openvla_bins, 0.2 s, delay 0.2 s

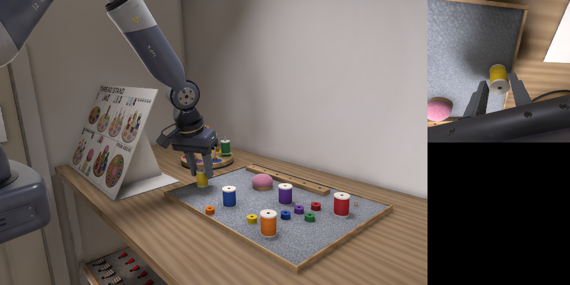R -31 77 861, 19 87 46, -86 -8 50, 37. Base. Camera 333, -5 -97 -25

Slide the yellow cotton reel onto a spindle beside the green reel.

128 128 128 128 128 128 69 128 128 128
